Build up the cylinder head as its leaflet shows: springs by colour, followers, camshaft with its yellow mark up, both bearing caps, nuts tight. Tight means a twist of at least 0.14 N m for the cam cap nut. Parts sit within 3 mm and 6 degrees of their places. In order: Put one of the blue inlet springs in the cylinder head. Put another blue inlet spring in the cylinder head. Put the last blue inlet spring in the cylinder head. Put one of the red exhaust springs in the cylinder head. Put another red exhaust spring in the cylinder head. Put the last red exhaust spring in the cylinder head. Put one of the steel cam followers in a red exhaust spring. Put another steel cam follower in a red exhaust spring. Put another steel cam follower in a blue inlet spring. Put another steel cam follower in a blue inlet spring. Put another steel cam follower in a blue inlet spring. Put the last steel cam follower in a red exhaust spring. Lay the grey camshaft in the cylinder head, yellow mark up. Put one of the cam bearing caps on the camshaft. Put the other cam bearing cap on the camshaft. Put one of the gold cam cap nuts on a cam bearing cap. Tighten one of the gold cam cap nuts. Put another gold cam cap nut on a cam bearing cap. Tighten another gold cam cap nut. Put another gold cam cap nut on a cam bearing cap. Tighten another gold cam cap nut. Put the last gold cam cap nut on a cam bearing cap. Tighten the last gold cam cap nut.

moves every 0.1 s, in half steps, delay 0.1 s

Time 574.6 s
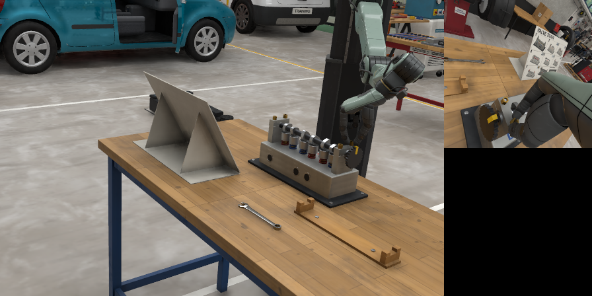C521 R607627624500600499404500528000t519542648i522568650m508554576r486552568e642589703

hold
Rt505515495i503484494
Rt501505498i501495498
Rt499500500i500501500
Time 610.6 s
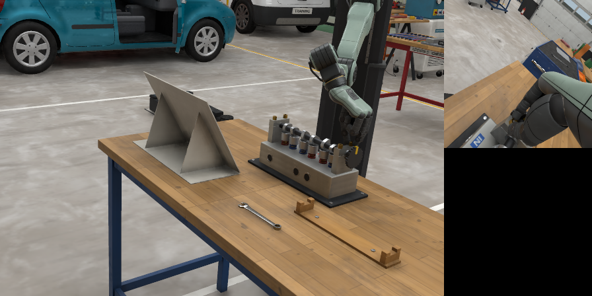C521 R606627623500600501571501430000t519542649i522568650m508553576r486551568e613595714

R500500500500552500500
R500500500500552500500
R500500500499552502500
R500500500499552502500
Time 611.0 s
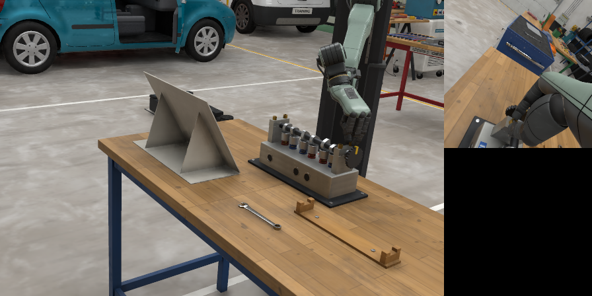C521 R606627623501600500538500408000t519542649i522568650m508554576r486552568e618604721

R500500500500552500500
R500500500500552500500
R501500498502554501500
R501500498501554503500
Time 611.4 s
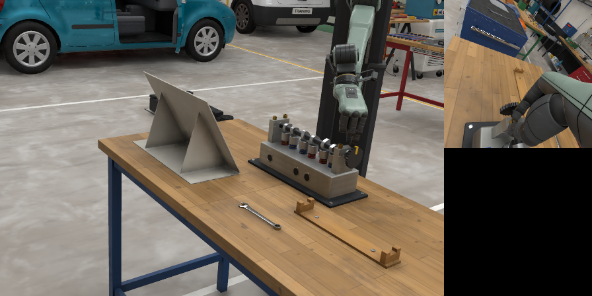C521 R606627623501600500499500400000t519542649i522568650m508554576r486552568e624610725

R501500498499552502500
R500500500499552502500
R500500500502552501500
R501500498502552501500
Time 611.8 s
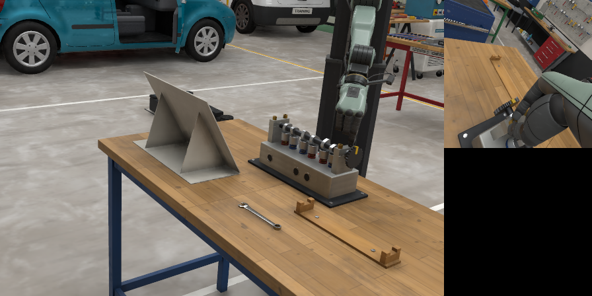C521 R606627623501600499459500409000t519542649i522568650m508554576r486552568e630612726

R500500500502552501500
R500500500502552501500
R501500498501554503500
R500500500501554503500
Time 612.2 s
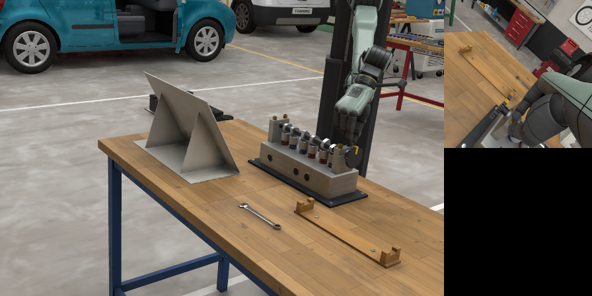C521 R606627624501600499427500432000t519541649i522568650m508554576r486552568e635611723

R500500500502552501500
R501500498502552501500
R501500498502554501500
R503500499502554501500
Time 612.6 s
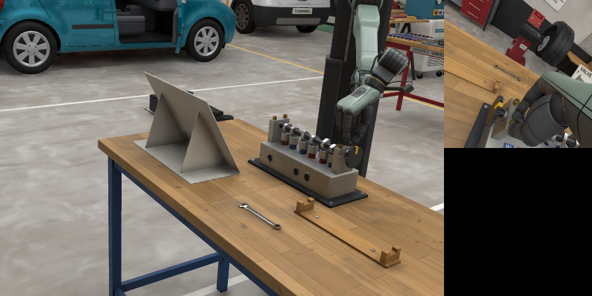C521 R606627624500600499406500467000t519541649i522568650m508554576r486552568e639606717

R503500499503552499500
R501500498503552499500t506517495i502486495
R501500498503548499500
R503500499502542501500
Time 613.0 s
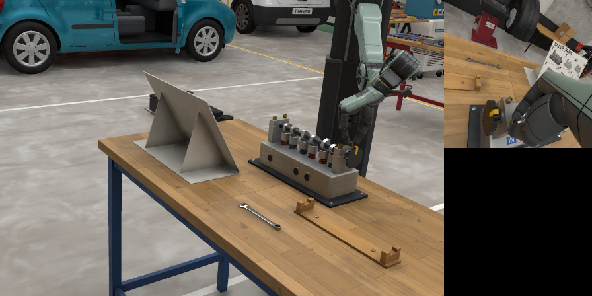C521 R606627624500600499400500506000t518541649i522568650m508554576r486552568e641597709

R501500498502534501500
R501500498501524498500
R501500498501512498500
hold
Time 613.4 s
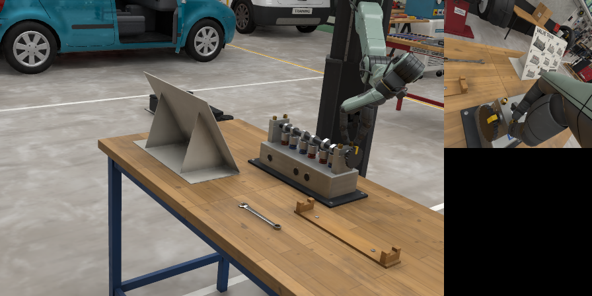C521 R607627624500600499404500529000t519542649i522568650m508554576r486552568e642589703

hold
Rt505513496i502489496
Rt502504499i501496499
Rt500499500i500501500
hold
Rt500499500
Ri500500499
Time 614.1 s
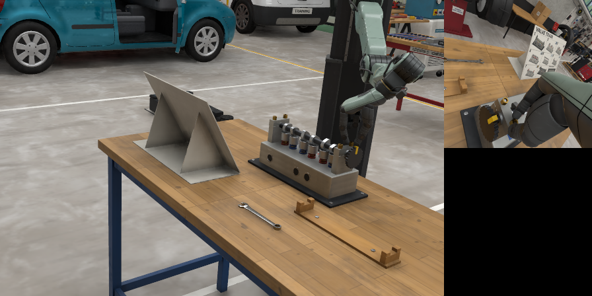C521 R607627624500600499404500529003t518540649i522570651m508554576r486552568e642588703

Rt500497500i499502500
Rt501494500i499507500m500499503r500499503
Rt501496500i499507500m500500505r500499506
Rt501499500m500497506r500499506
Ri500501500m500499508r500499506
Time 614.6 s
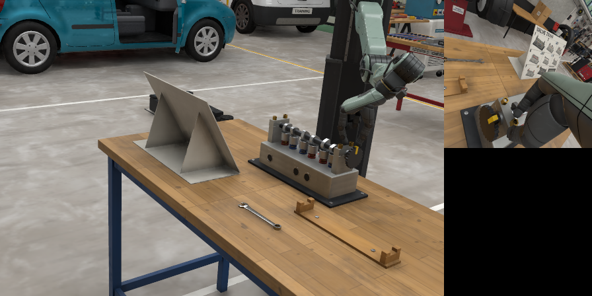C521 R607627624500600499404500529010t519535649i521576650m508553579r486551571e641588703

R500500500500490500500i500499500m500501505r500498505
R500500500500480500500m500501505r500498504
R500498500500470500500r500499503
R500496500500460500500m500500503
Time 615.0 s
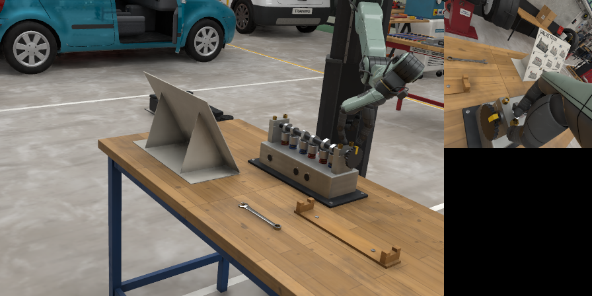C521 R607627624500600499402500522009t519536649i521577650m508553586r486549578e642591704

R499498502500452500500
R499500502500446500500
R500500500500444500500
R500498500498446499500
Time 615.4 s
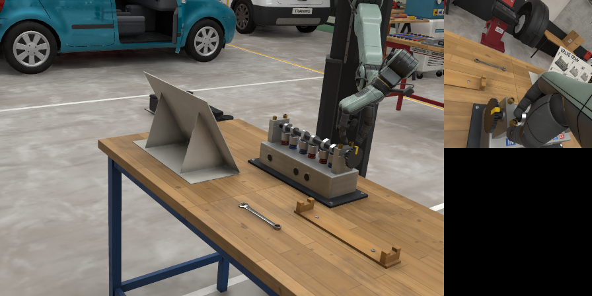C521 R606627624500600500401500486009t519536649i521576650m508553589r486549580e641600712

R498498499498446499500
R498498499500444500500
R500498500500444500500
R500498500498446499500
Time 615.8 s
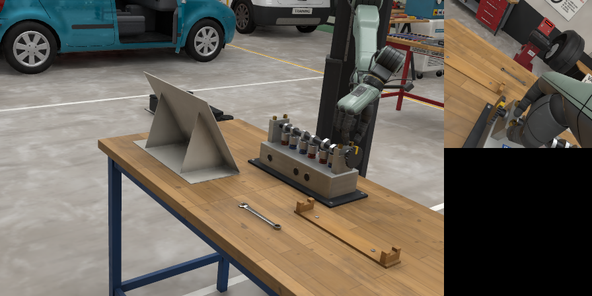C521 R606626623500600500416500446009t519536649i521576650m508553589r486549580e638608719

R500500500498446499500
R498500499501446498500
R498500499501446498500
R498500499501444498500
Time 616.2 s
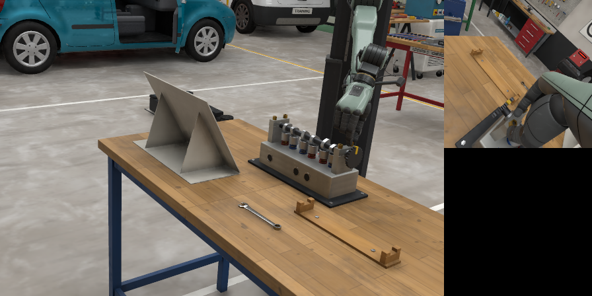C521 R606626623500600500445500417009t519536649i521576650m508553589r486549580e633611724

R497500501501444498500
R498500499499446497500
R501500498499446497500
R501502498501446498500
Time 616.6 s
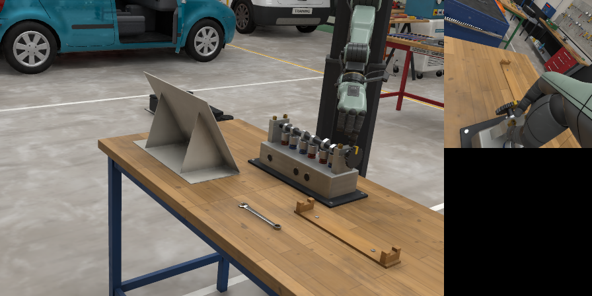C521 R606626623500600501484501401009t519536649i521576650m508553589r486549580e627611725

R500502500501446498500
R500502500501444498500
R500502500501444498500
R500502500501446498500
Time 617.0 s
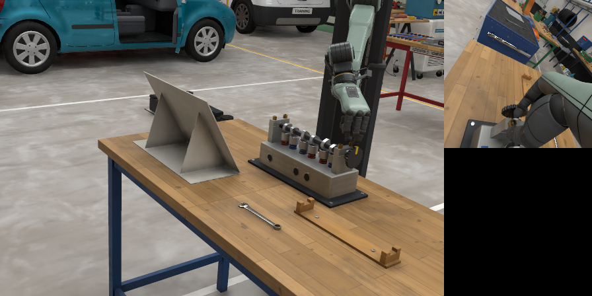C521 R606626623500600501526501404009t519536649i521576650m508553589r486549580e621607722

R500502500501446498500
R500502500500444500500
R501502503500444500500
R501502503501446498500
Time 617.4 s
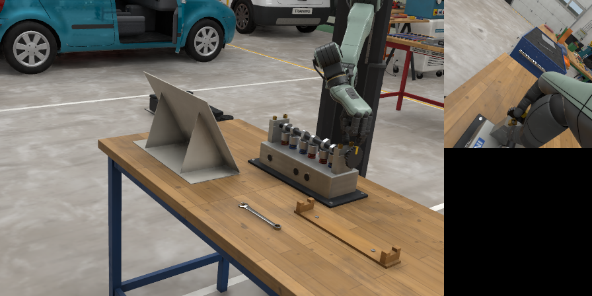C521 R606627622500600501564501423009t519536649i521576650m508553589r486549580e615599717

R500500500501452498500
R500500500500456500500
R500502500500466500500
R500500500500476500500
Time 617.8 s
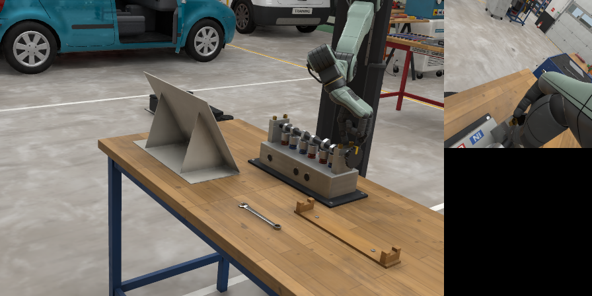C521 R607627623500600500588501453009t519536649i521576650m508553589r486549580e611588710

R500498500500488500500
hold
hold
R500500500500500500500t500503500i500497500
Rt500506500i501494500
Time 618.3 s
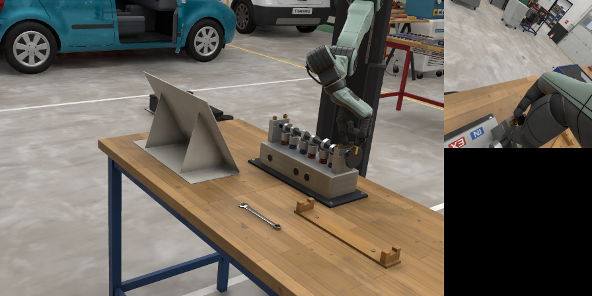C521 R607627623500600501593500463009t519536649i521576650m508553589r486549580e610584707

Ri501494500
Rt500501500i501494500
Ri501494500
Rt501509498i501493498
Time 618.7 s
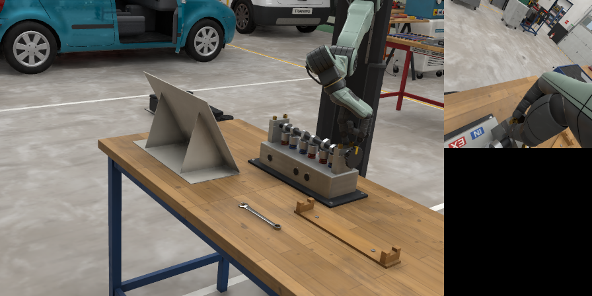C521 R607627623500600501593500463003t519539649i521571651m508553589r486549580e610584707

Rt502522493i503482492m500500497r500500497
Rt503532487i505472486m500500496r500500496
Rt503525490i505476489m500500496
Rt502517494i503482493m500500496r500500497
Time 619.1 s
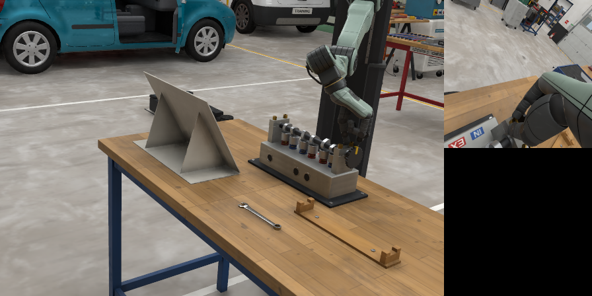C521 R607627623500600501593500463000t519542649i522570650m508553586r486549577e610584707

Ri498481492m500500496r500500497
Rt505519493i493482492m500500496r500500497
Rt506522492i499479491m500500496r500501497
Rt506526490i502476489m500500496r500501497
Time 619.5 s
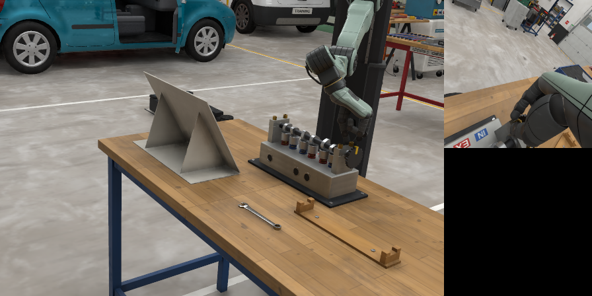C521 R607628625500600502593500464000t516544648i525567650m508553581r487549573e610584708

Rt502526489i504475487m500500497r500501497
Rt500527488i504474487m500501497r500501497
hold
R491496482r500501498
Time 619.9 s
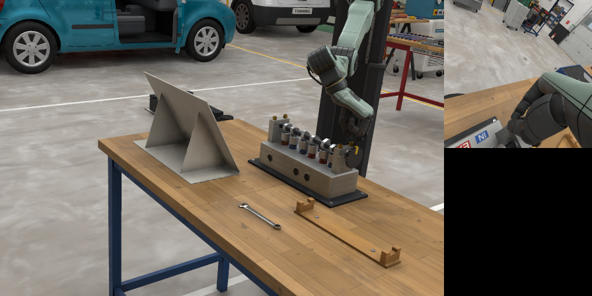C521 R608628625501600502593500464000t523547647i523564649m508553577r486550569e611584708

Rr500501499
hold
hold
R490496481495512502500t501532484i506469483
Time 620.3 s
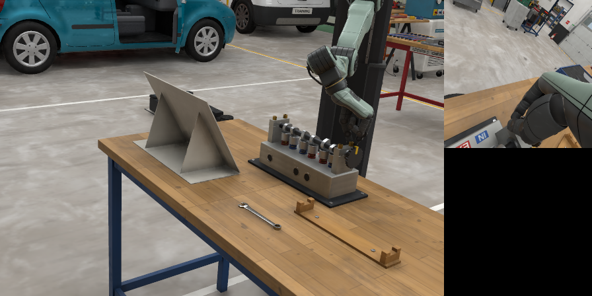C521 R608628625501600503593500464000t524547647i523564649m508554576r486551568e611585708

R490496481495522502500t501533483i506468481
R487496483495524502500t501534483
R485496482496524501500
R485496482497526501500
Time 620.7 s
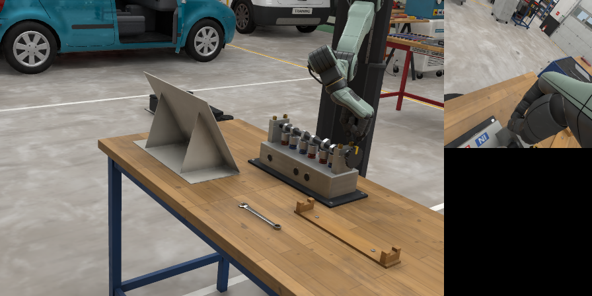C521 R608628625501600502588500452000t523548647i524563649m508554576r486551568e612589710

R485496482497528503500
R485496482494526504500
R485496482495526502500
R483496481495526502500
